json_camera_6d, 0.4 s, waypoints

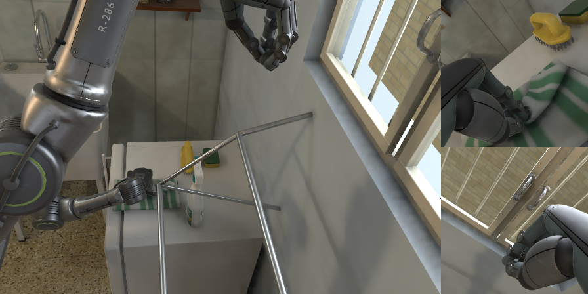R 60 -141 567, 17 70 69, 97 -22 -1, 0, tips 18 54 146, 27 61 150, 5 59 148, -15 61 145, -33 63 130. L -286 170 1486, -11 55 83, -2 83 -56, 0, tips 15 -48 148, 28 -58 149, 4 -62 151, -15 -58 145, -33 -60 130. Camera 1190, 11 -73 -67
{"right": {"position": [0.060, -0.141, 0.567], "rotation": [-0.149, -0.677, 0.721, 0.975, -0.224, -0.008], "gripper": 0.000, "thumb": [0.018, 0.054, 0.146], "index": [0.027, 0.061, 0.150], "middle": [0.005, 0.059, 0.148], "ring": [-0.015, 0.061, 0.145], "little": [-0.033, 0.063, 0.130]}, "left": {"position": [-0.286, 0.170, 1.486], "rotation": [0.994, 0.080, 0.076, -0.024, 0.829, -0.558], "gripper": 0.000, "thumb": [0.015, -0.048, 0.148], "index": [0.028, -0.058, 0.149], "middle": [0.004, -0.062, 0.151], "ring": [-0.015, -0.058, 0.145], "little": [-0.033, -0.060, 0.130]}}

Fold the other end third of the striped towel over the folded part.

{"right": {"position": [0.060, -0.141, 0.567], "rotation": [-0.149, -0.677, 0.721, 0.975, -0.224, -0.008], "gripper": 0.001, "thumb": [0.021, 0.077, 0.135], "index": [0.023, 0.045, 0.142], "middle": [0.005, 0.053, 0.145], "ring": [-0.015, 0.061, 0.145], "little": [-0.033, 0.063, 0.130]}, "left": {"position": [-0.296, 0.167, 1.490], "rotation": [0.976, 0.209, -0.052, -0.192, 0.733, -0.652], "gripper": 0.057, "thumb": [0.018, -0.013, 0.148], "index": [0.024, -0.095, 0.149], "middle": [0.005, -0.092, 0.149], "ring": [-0.015, -0.092, 0.145], "little": [-0.034, -0.094, 0.131]}}
